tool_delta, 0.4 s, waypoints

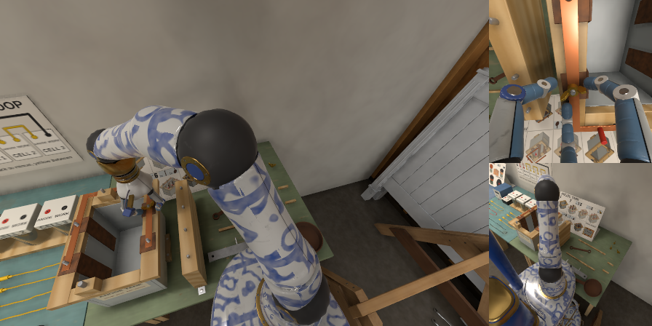R -298 548 320, 0 100 0, -96 0 29, 45, tips 0 -30 146, 26 15 146, -29 10 146. Base. Camera 773, 0 74 67, 100 0 0

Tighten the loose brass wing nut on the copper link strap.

R502502500499500390499t500499500i500500500m504506500 B500500501
